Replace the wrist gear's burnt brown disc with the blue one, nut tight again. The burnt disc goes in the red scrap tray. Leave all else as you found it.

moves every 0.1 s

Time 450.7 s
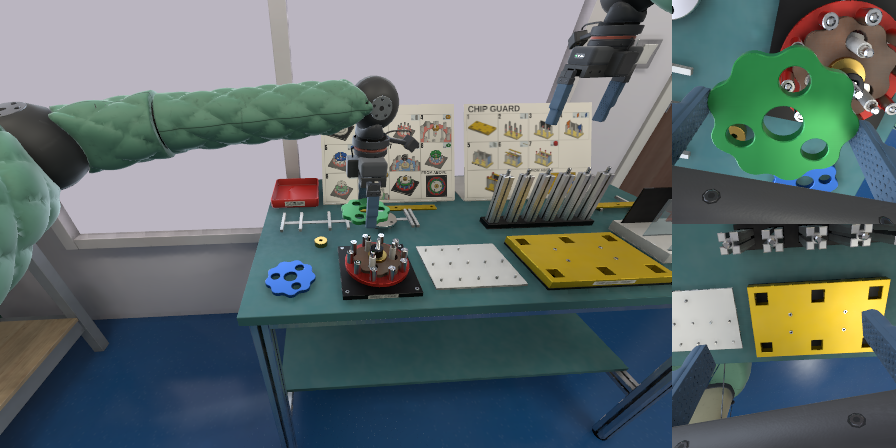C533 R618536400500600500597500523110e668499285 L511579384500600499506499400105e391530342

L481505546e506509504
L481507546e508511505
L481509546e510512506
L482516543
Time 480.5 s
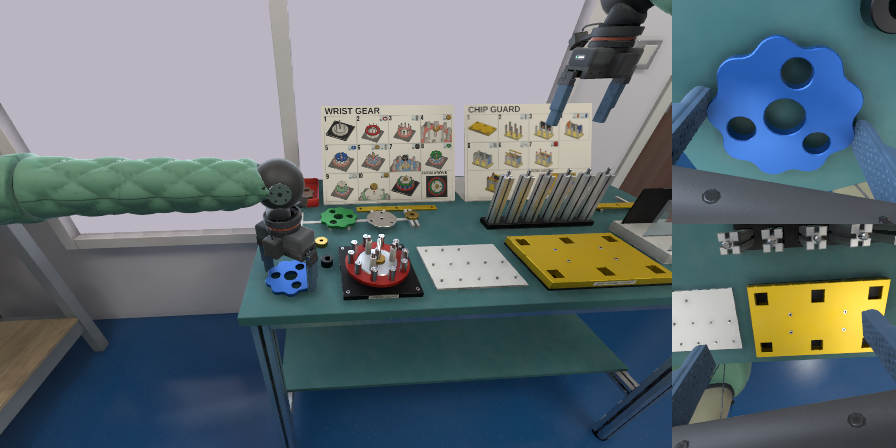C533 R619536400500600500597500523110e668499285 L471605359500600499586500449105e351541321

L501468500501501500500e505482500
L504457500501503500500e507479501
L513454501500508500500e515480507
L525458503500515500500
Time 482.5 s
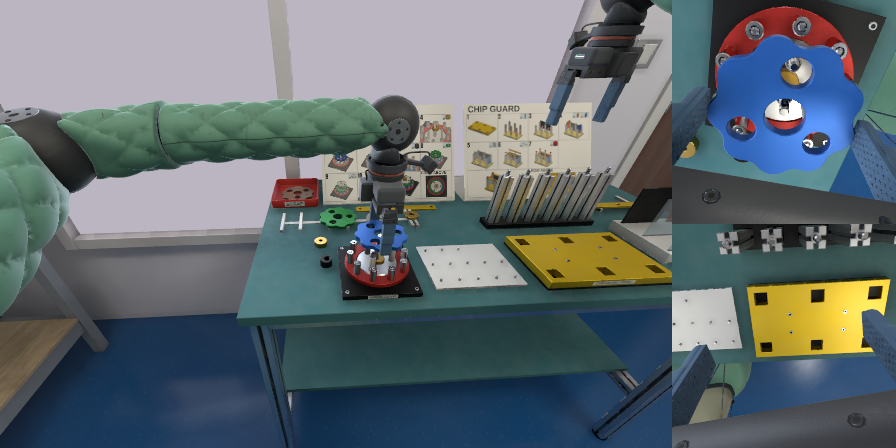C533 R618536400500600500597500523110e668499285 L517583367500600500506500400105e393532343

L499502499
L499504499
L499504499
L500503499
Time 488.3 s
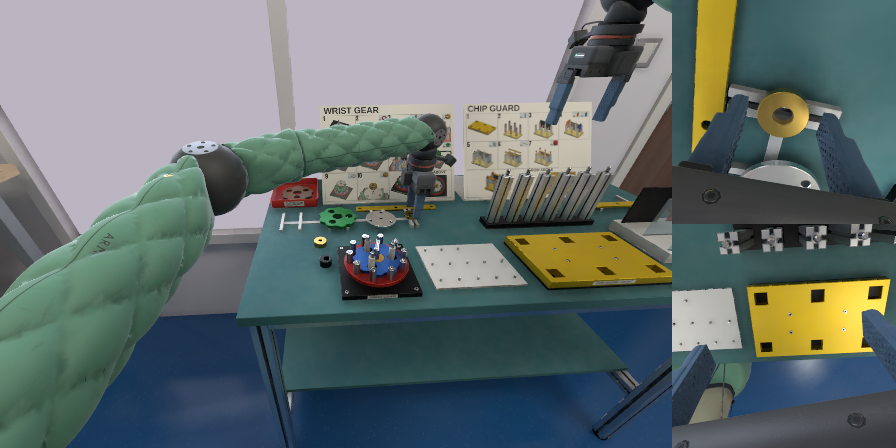C533 R618535400500600500597500523110e667499284 L550601421499600500506500400052e443545351

L499503499
L499504498
L499504498
L499503499
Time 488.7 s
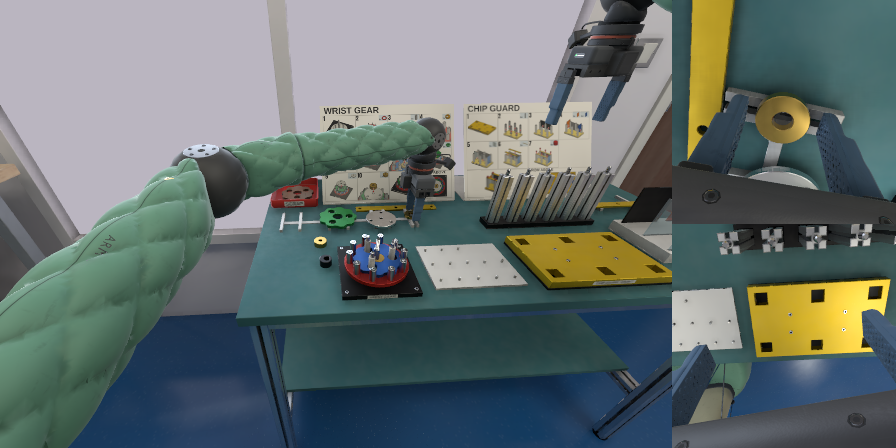C533 R618535400500600500597500523110e667499284 L549604421499600500506500400052e443546351

L499503499
hold
hold
L499498499500500500474
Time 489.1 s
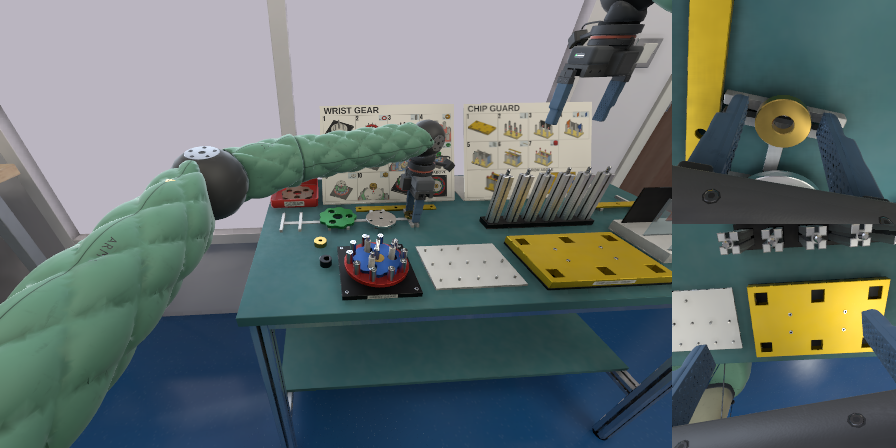C533 R618535400500600500597500523110e667499284 L549605421499600500506500400052e443547351

hold
hold
hold
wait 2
L500490498
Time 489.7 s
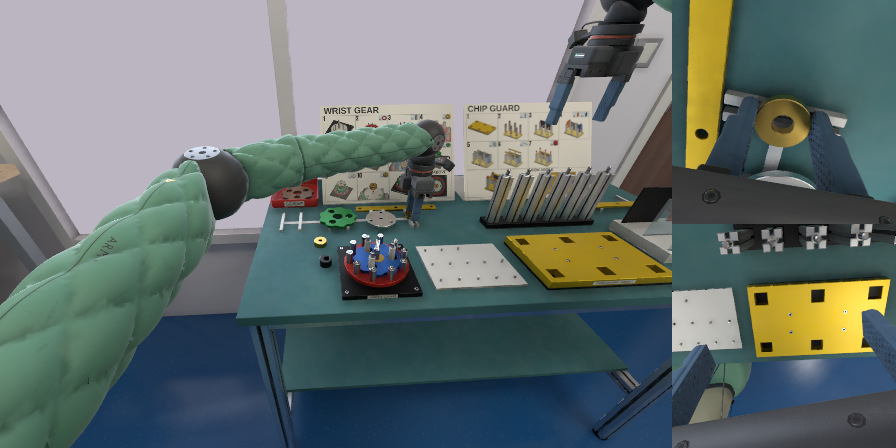C533 R618535400500600500597500523110e667499284 L549605421499600500506500400039e443547351

L499481498e510494499
L498467496e506485497
L495457491e503482498
L489455481e490482498
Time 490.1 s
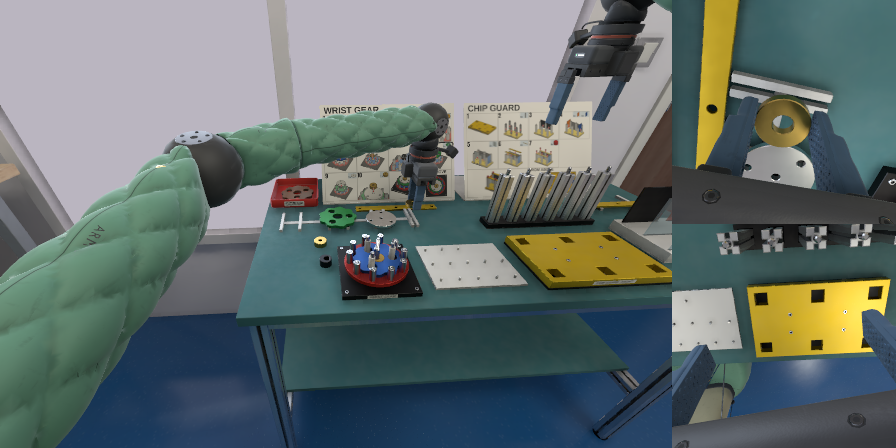C533 R618535400500600500597500523110e667498284 L549595420499600500506500400039e442540350

L482463469e476484498
L476475461e467489498
L473484456e464494498
L473491454e463498497
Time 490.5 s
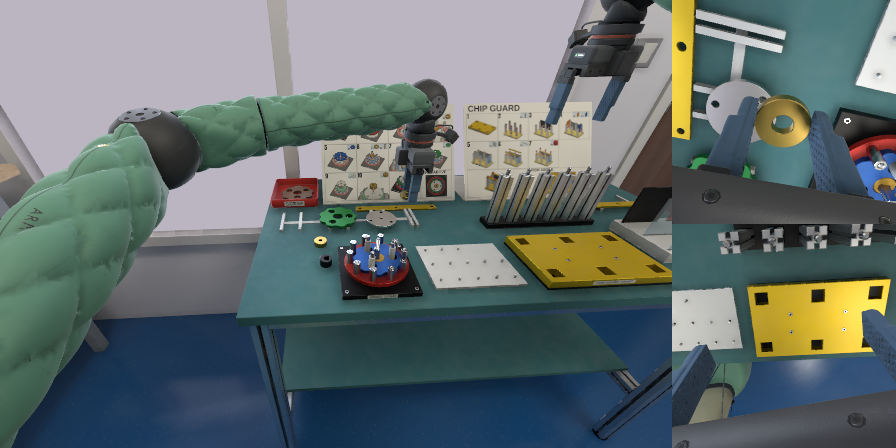C533 R618535400500600500597500523110e667498284 L540581405499600501506501400039e425532349

L473493453e464499496
L473494453499500500500e465499495
L473493453
L472494453
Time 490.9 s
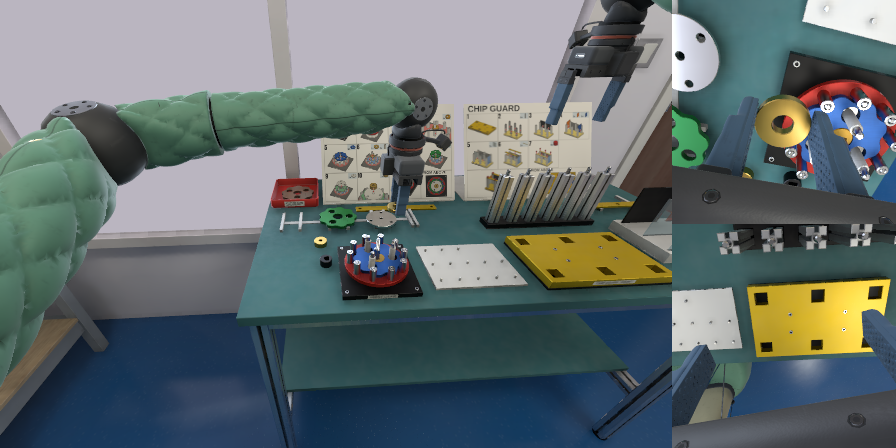C533 R618535400500600500597500523110e668499284 L528579385500600501506501400039e408530346

L474497455
L477503460
L482508469e482505496
L489511481
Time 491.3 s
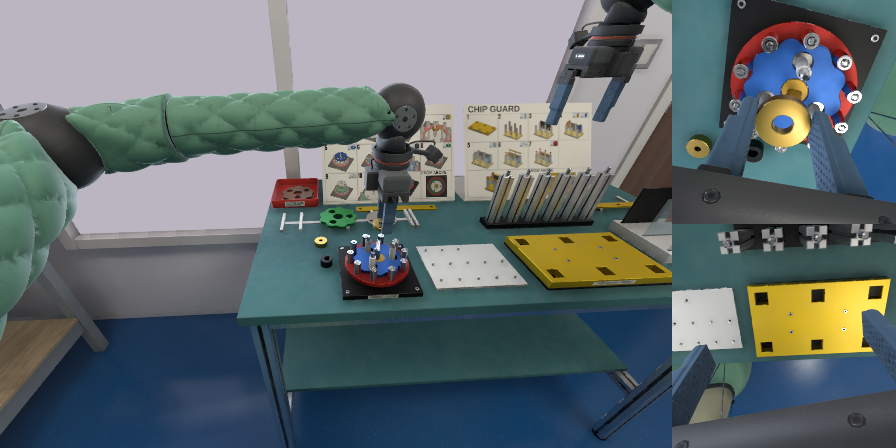C533 R618535400500600500597500523110e668499285 L519580369500600501506501400039e396530343

L495510491
L498506497
L499501499
hold
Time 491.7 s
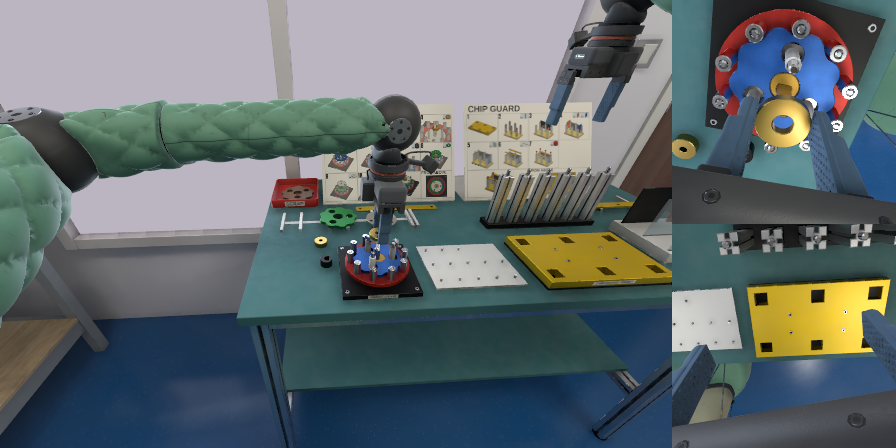C533 R618536400500600500597500523110e668499285 L518583367499600500506500400039e394532343

hold
L499500499
L499502499
L499503499
L500503498
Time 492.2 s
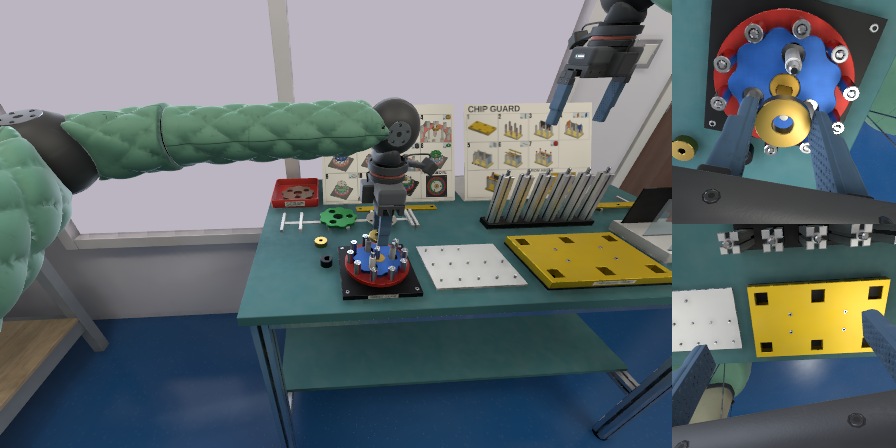C533 R618535400500600500597500523110e668499285 L518584367499600500506500400039e394532343

L500504498
L499504499
L499503499
L499503499
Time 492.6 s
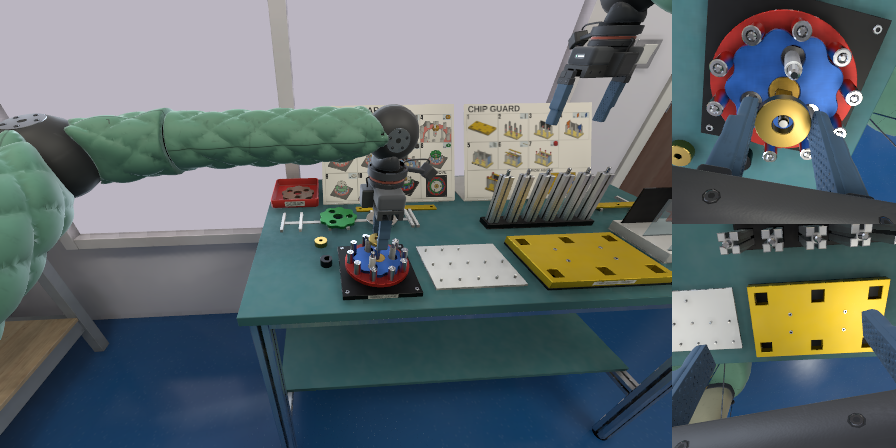C533 R618535400500600500597500523110e668499285 L518587367499600500506500400039e394534344

L499504499
L499504499
L500504499
L500504499
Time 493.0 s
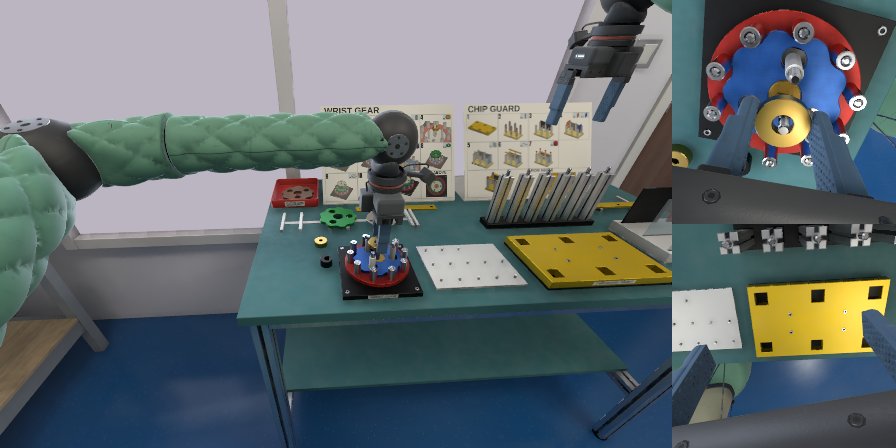C533 R618535400500600500597500523110e668499285 L518589367499600500506500400039e394535344

L499504498
L499504498
L499504499
L500504499
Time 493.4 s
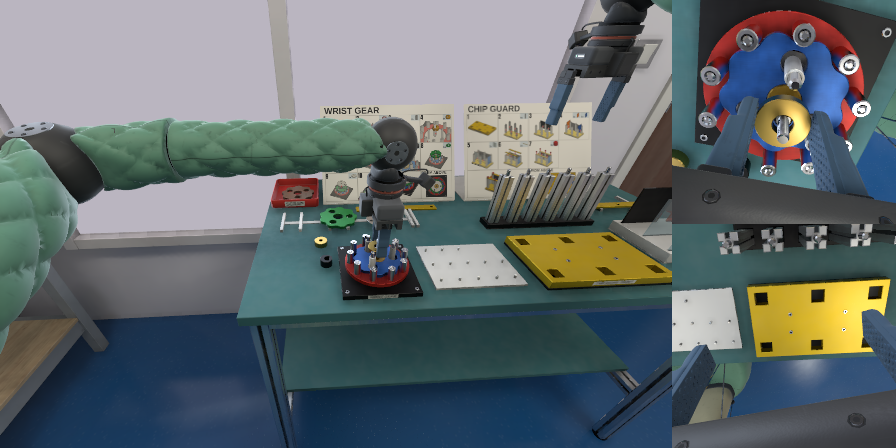C533 R618535400500600500597500523110e668499285 L518592367499600500506500400039e394537344

L500504499
L499504499
L499504499
L499503499
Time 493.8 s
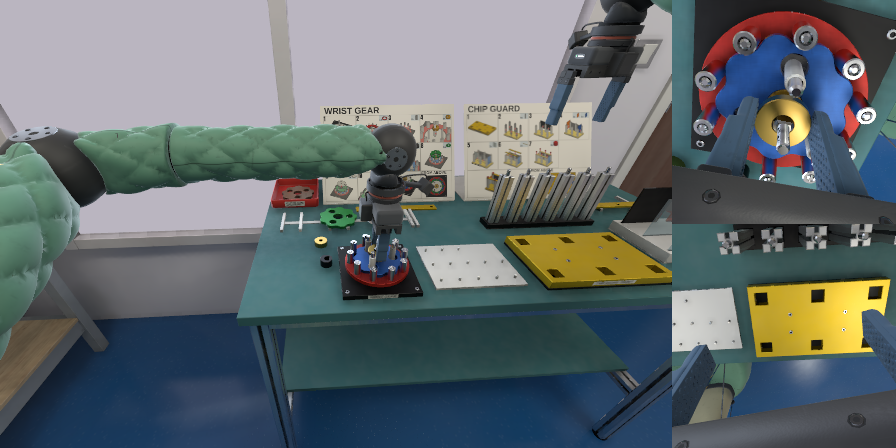C533 R618536400500600500597500523110e668499285 L518594367499600500506500400039e394538344

L499503499
L499503499e502502501
L499503499
L500502499
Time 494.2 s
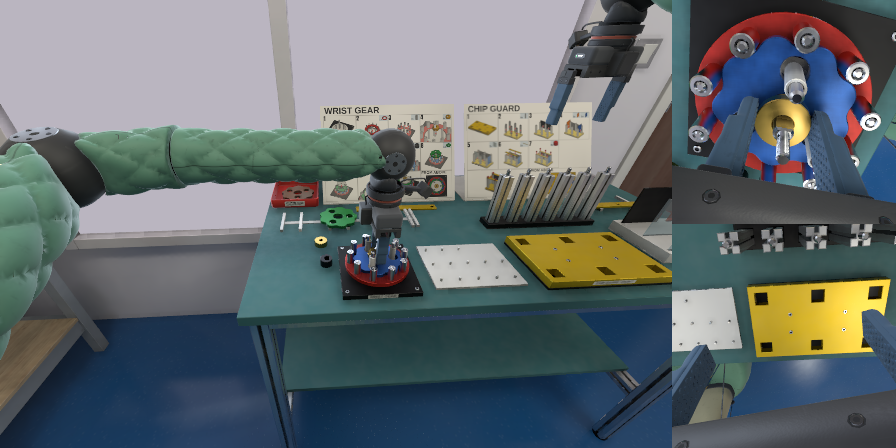C533 R618535400500600500597500523110e668499285 L518596367499600500506500400039e394538344

L500502499500500500510
hold
hold
hold
hold
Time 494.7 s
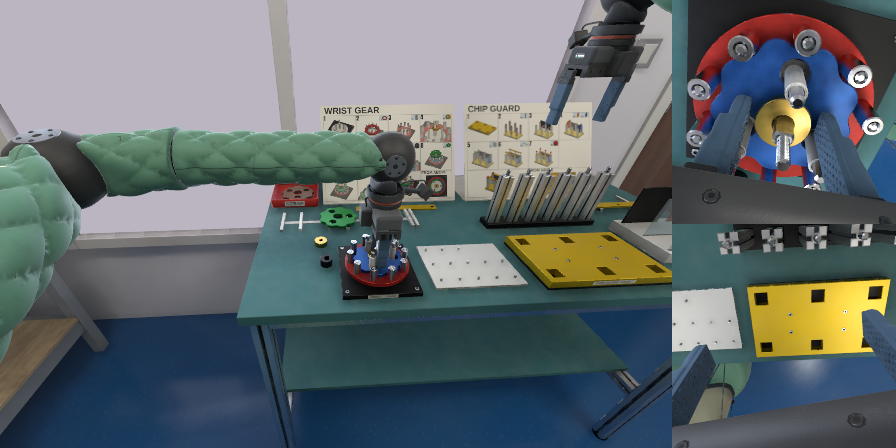C533 R618535400500600500597500523110e668499285 L518597367499600500506500400049e394539344

hold
L499491499
L499482499
L499472499
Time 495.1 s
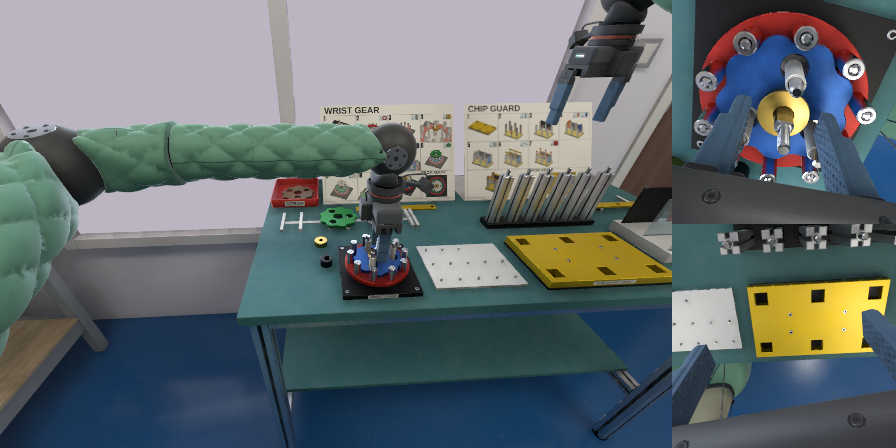C533 R618535400500600500597500523110e668499285 L518592367499600500506500400049e394537344

L498466499
L493463500
L484463502500500500491e491484494
L468475506e477491490
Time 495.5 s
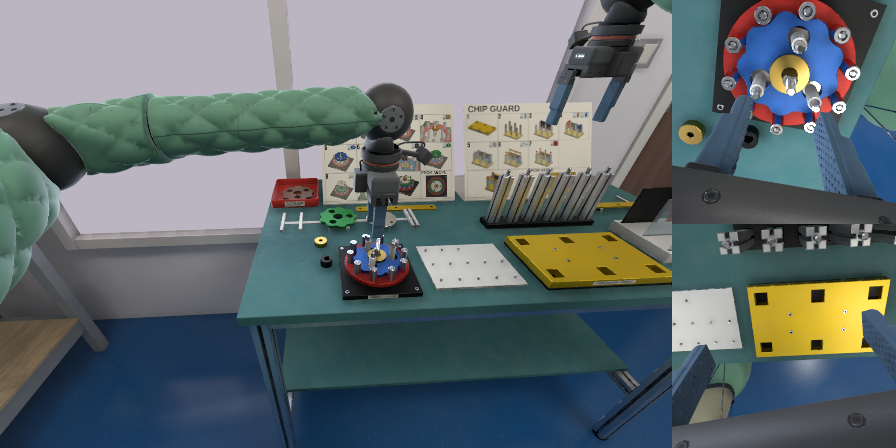C533 R618536400500600500597500523110e668499285 L513578368499600500506500400040e391530342

L454488509e465502487
L449502510e462510486
L452511509e466513487
L468528506e477521493
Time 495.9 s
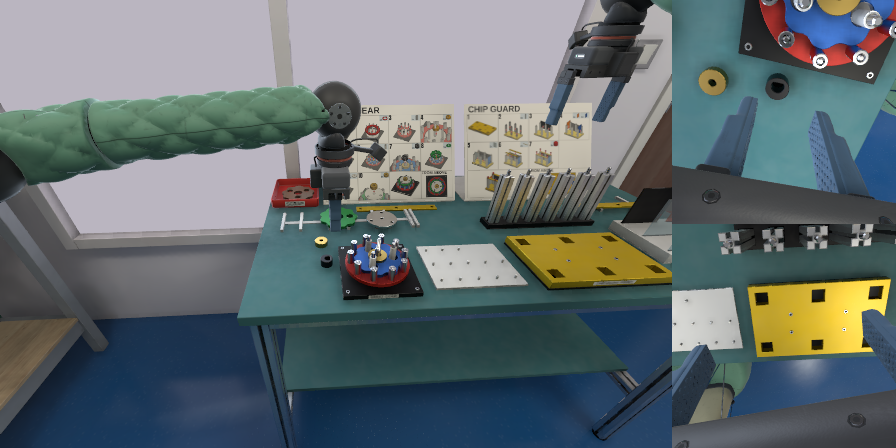C533 R619535400500600500597500523110e668499285 L493580372500600500506500400040e374532335

L486541502e492527501
L496545499e498528504
L499536499e501521504
L499524499501500500500
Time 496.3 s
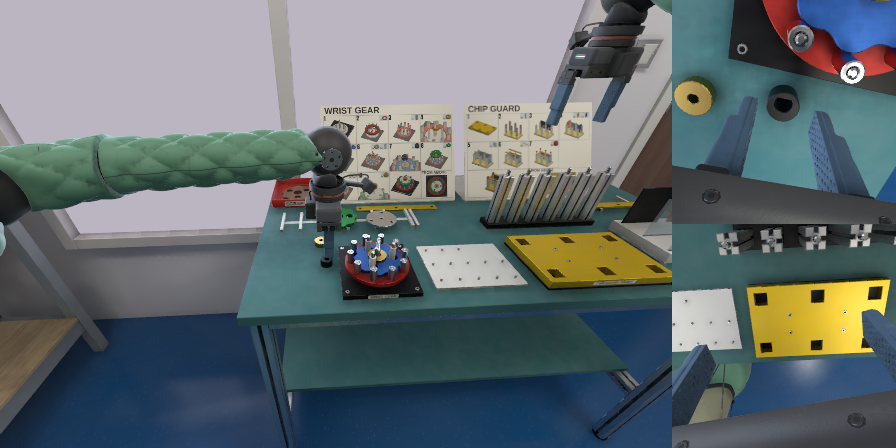C533 R619536400500600500597500523110e668499285 L491598372499600500506500400040e371541335

L499515498
L499506498
hold
hold
hold
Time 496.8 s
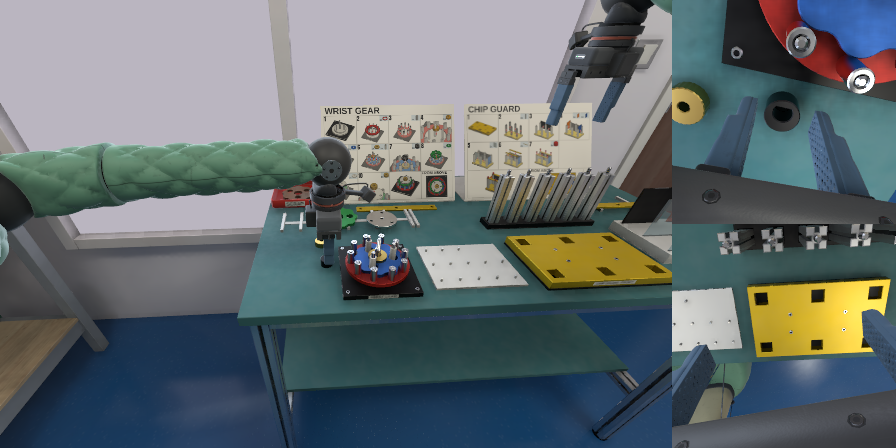C533 R619536400500600500597500523110e668499285 L491601372499600500506500400040e371544335

hold
L499500499
L500502499
L500504499
L500504499
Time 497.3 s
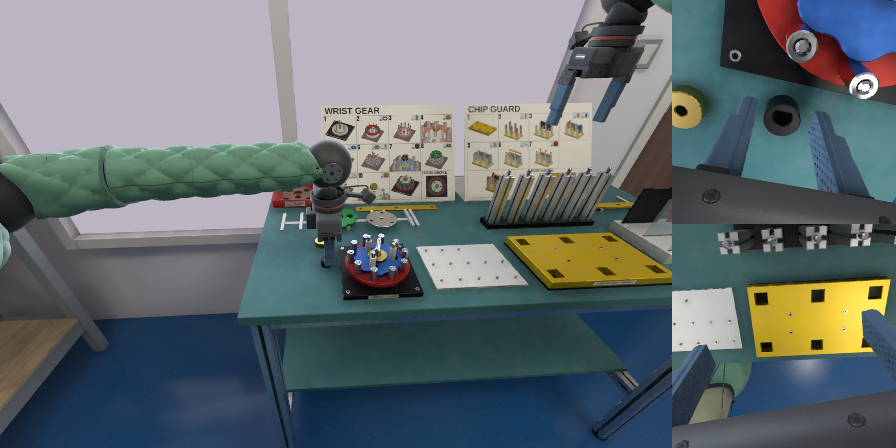C533 R619536400500600500597500523110e668499285 L491603372499600500506500400040e371544335

L499503499
L499503499
L499504499
L500504499
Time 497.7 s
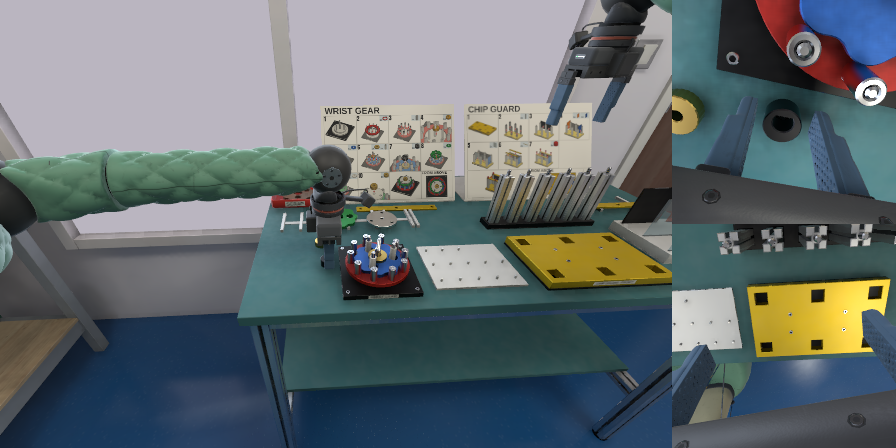C533 R619536400500600500597500523110e668499285 L491605372499600500506500400040e371546335

L500503499
L499502499
L499501499
hold
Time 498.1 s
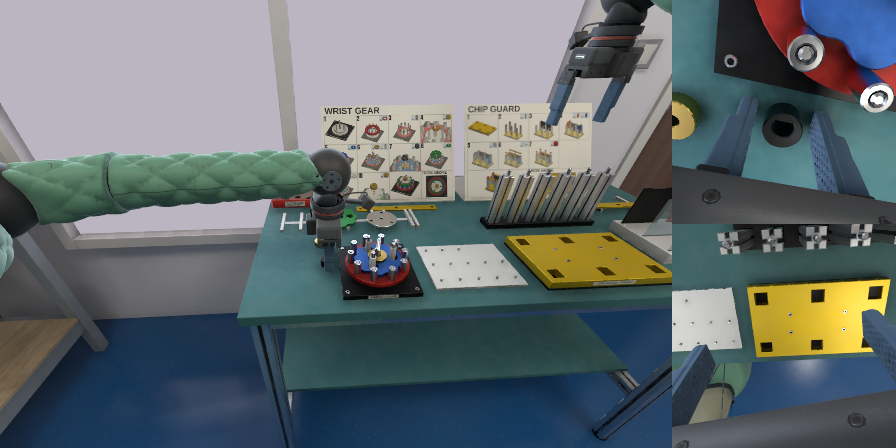C533 R619536400500600500597500523110e668499285 L491606372500600500506500400040e371547335

L500499499500500500475
hold
hold
L499498499
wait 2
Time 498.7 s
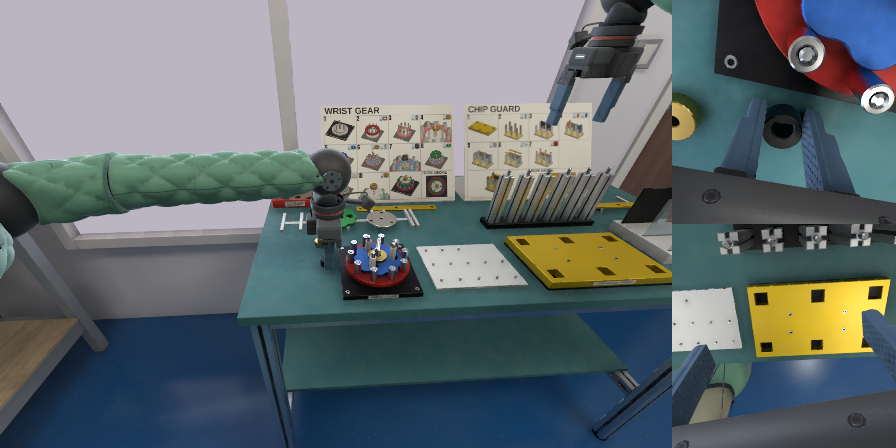C533 R619536400500600500597500523110e668499285 L491606372499600500506500400027e371547335

hold
hold
L499492499
L499485499
L500479499
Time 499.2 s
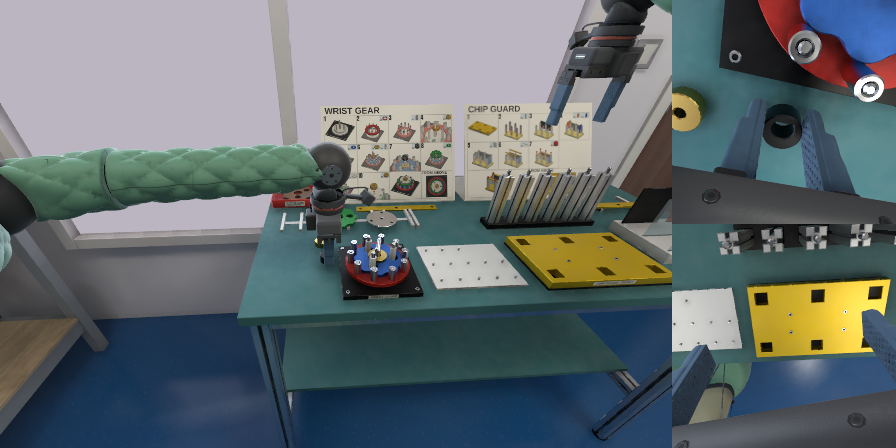C533 R619536400500600500597500523110e668499285 L491602372500600500506500400027e371545335

L500477499
L499476499e505489501
L499476499e503488500
L499475499e503489500
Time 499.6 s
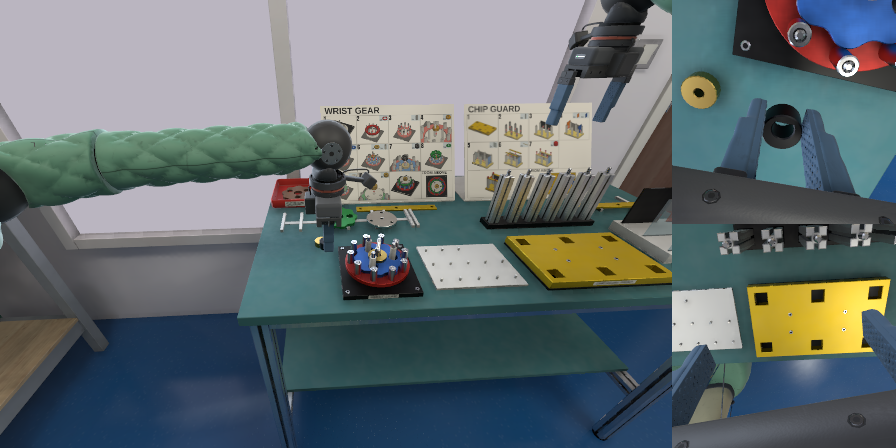C533 R619535400500600500597500523110e668499285 L491593372500600500506500400027e371540335

L500476498
L499475499
L502475498
L513472496
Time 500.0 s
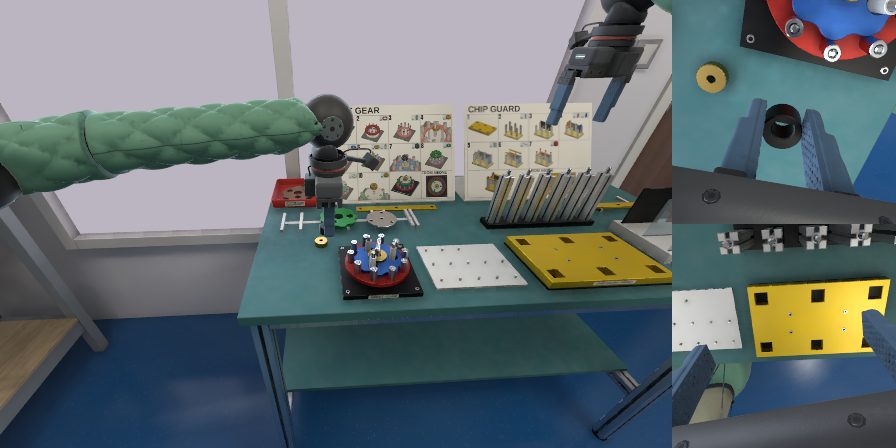C533 R619535400500600500597500523110e668499285 L492582372500600500506500400027e372535334

L527472493
L541482490e540488516
L548495489e545494518
L544505489e540500516
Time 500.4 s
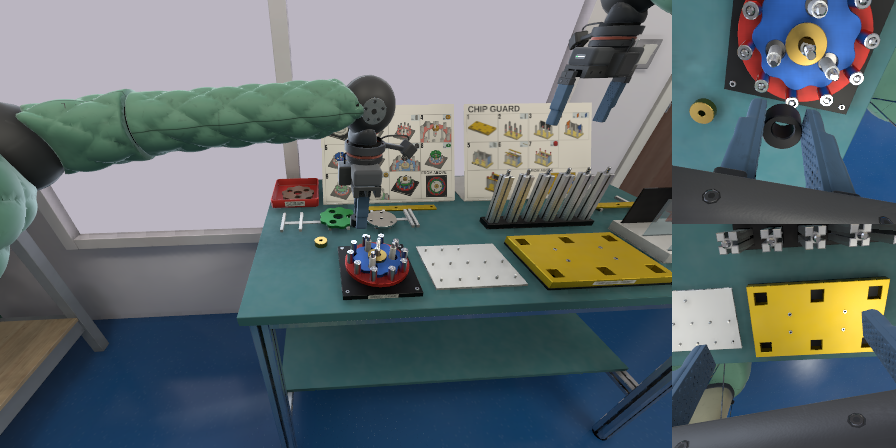C533 R619536400500600500597500523110e668499285 L510577369499600500506500400027e385529339

L535510490
L520511494
L508510497
L502505498
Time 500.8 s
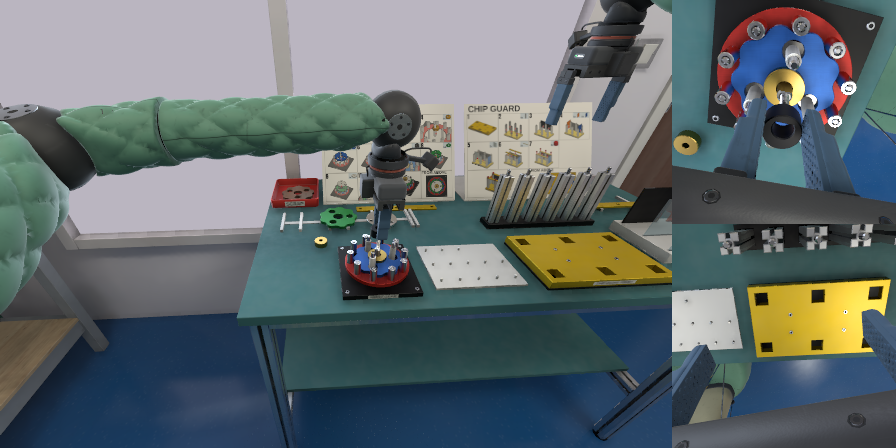C533 R618535400500600500597500523110e668499285 L518582367499600500506500400027e394531343

hold
hold
hold
hold
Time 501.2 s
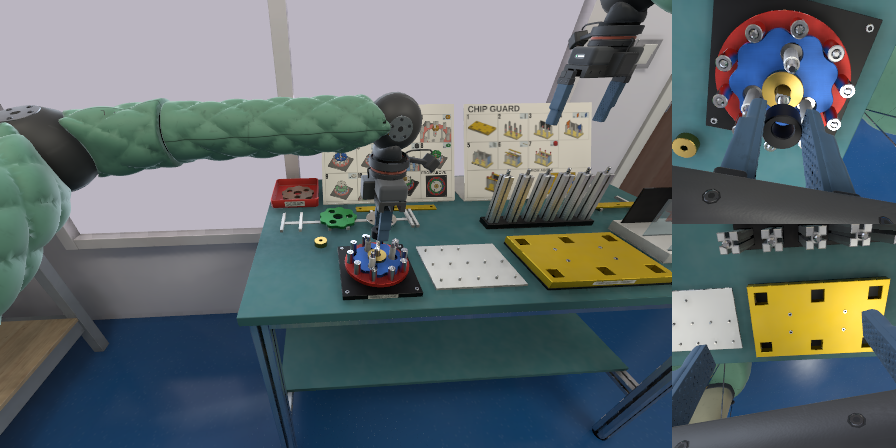C533 R618536400500600500597500523110e668499285 L518582366499600500506500400027e394531343

L499500499
L499503499
L499504499
L499504499
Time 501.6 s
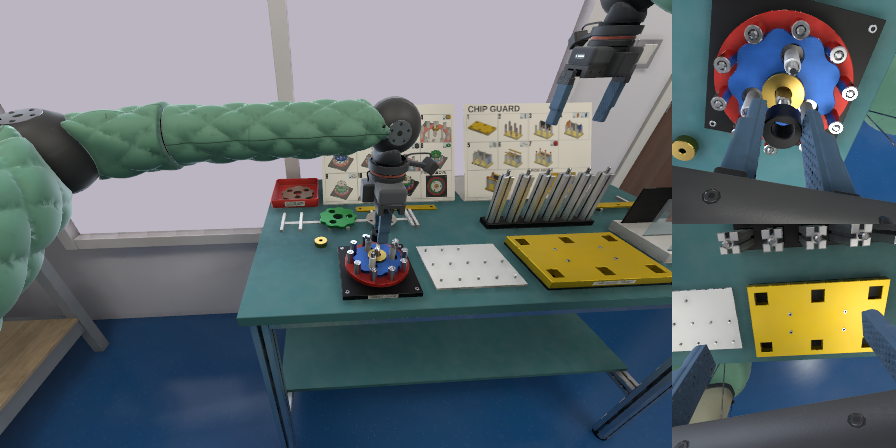C533 R618535400500600500597500523110e668499285 L518584367499600500506500400027e394532343

L499504499
L499504499
L499504499
L499504499
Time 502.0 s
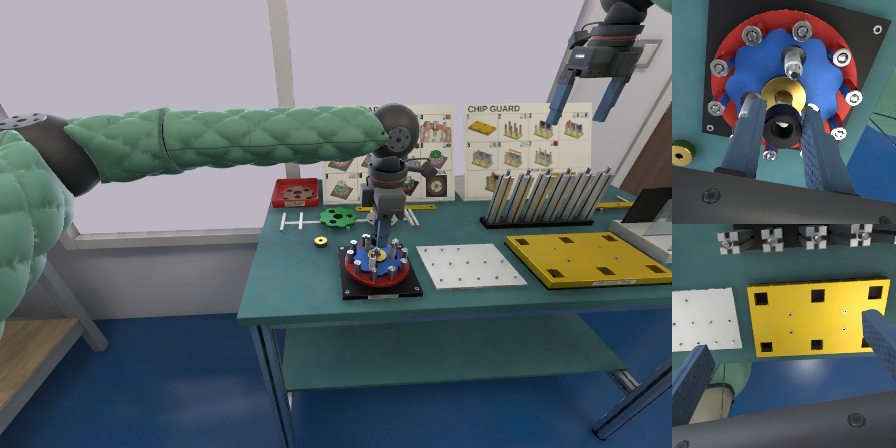C533 R618535400500600500597500523110e668499285 L518587367499600500506500400027e394534344

L500504499
L500503499
L499504499
L499504498
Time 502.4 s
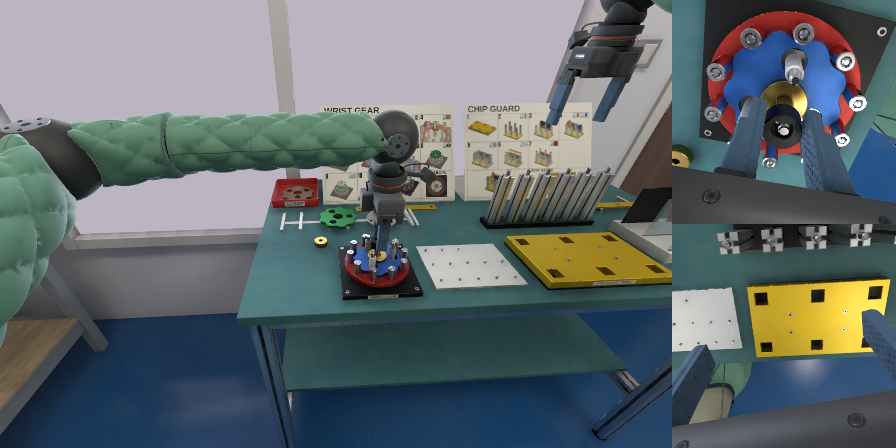C533 R618536400500600500597500523110e668499285 L518589367499600500506500400027e394535344

L499504498
L499504499
L499504499
L499505499
